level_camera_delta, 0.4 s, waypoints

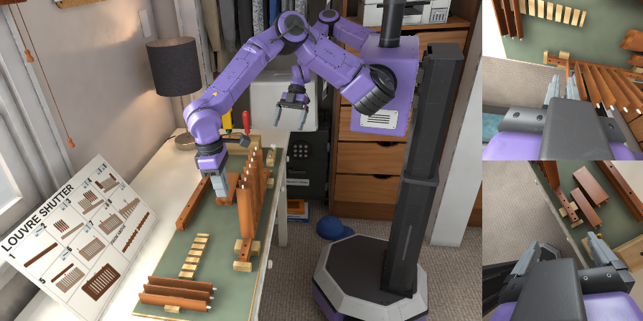R 135 544 1180, -33 77 -55, -85 1 52, 94. L -93 512 727, 12 99 -2, 20 -1 98, 15. Base. Camera 746, -4 50 86, 100 9 0

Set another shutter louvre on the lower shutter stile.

R500500500 L474531400506500535500 B500500500
